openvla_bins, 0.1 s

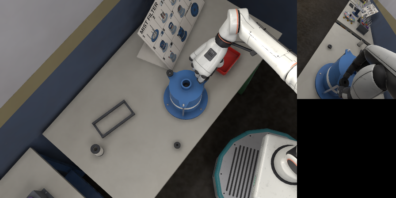R 240 -94 1334, 6 29 95, -75 64 -15, 12, tips 23 43 176, 22 89 178, 10 64 90, -14 61 80, -32 59 73. Camera 2308, -9 -31 -95

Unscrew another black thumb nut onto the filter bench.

128 128 128 127 124 113 0 128 128 128 128 128 128 128 128 128 128 128 128 128 128 128
